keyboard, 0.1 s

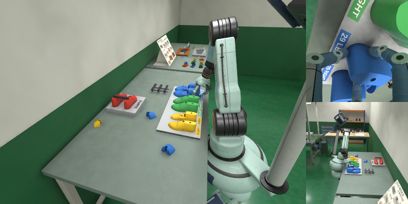R 311 559 979, -24 97 10, -92 -26 28, 48, tips 0 -28 145, 29 17 146, -30 17 146. Base. Camera 598, -1 54 84, 100 1 0

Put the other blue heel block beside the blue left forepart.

> z2 thumb 0 -3 0 index 3 1 0 middle -3 1 0
